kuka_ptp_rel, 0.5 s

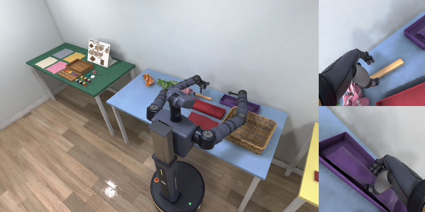R joints 83 21 -85 42 77 -52 11, 774 -196 28, -3 -1 -100, 98 21 -3, 42, tips 13 13 124, 21 72 126, 4 69 125, -12 65 121, -27 65 109. L joints 74 25 -60 77 43 -82 45, 697 140 103, 0 0 -100, -100 -4 0, 52, tips 15 -14 124, 23 -80 126, 6 -81 125, -10 -40 66, -21 -39 59. Torso joints 580. Base. Camera -659 -534 1336, 53 50 -69, 61 -79 -10

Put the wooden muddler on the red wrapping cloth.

R: PTP_REL {A1 2.39, A2 0.76, A3 0.95, A4 1.55, A5 -0.04, A6 -3.06, A7 0.41}
R: GRIP(42.4)
R: SET_little({little_x 0.0, little_y 1.1, little_z 0.0})
L: PTP_REL {A1 -2.28, A2 -0.27, A3 -0.55, A4 -0.91, A5 -1.62, A6 2.42, A7 0.48}
L: GRIP(52.6)
